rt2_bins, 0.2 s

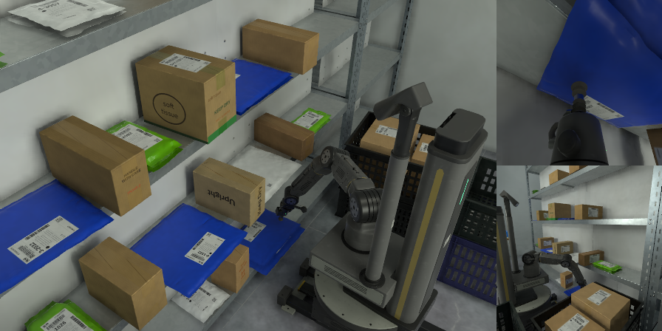R 574 -190 114, 30 -2 -95, -77 59 -25, 40. Base. Camera -436 1283 1781, 51 -62 -60, -77 -64 0

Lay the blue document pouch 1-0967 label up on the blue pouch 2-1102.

0 132 163 124 141 146 132 0 128 128 128
